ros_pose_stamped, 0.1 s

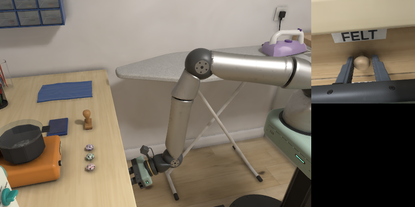R 698 -91 668, 94 0 -34, 0 -100 0, 35. Base. Camera 726 561 1401, -22 -82 -52, -97 25 1
pose: {position: {x: 0.6976, y: -0.0909, z: 0.6682}, orientation: {x: 0.818, y: 0.001, z: 0.575, w: 0.000}}
gripper: {position: 0.0347}
base: {forward: 0.0000, left: 0.0000, turn_left: 0.000}

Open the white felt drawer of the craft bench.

pose: {position: {x: 0.6976, y: -0.0909, z: 0.6681}, orientation: {x: 0.819, y: 0.001, z: 0.574, w: 0.001}}
gripper: {position: 0.0000}
